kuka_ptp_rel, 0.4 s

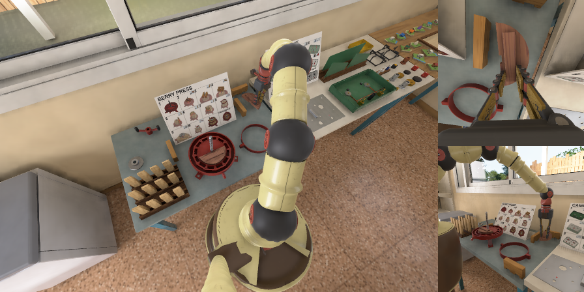R joints 29 45 22 64 0 49 131, 668 -357 855, 1 -1 -100, 34 -94 1, 25. Torso joints 234. Base. Camera 41 161 1707, 43 -18 -88, -38 -93 0

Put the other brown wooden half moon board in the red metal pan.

PTP_REL {A1 -1.76, A2 -10.15, A3 0.03, A4 6.79, A5 0.43, A6 3.40, A7 -5.99}
GRIP(0.4)
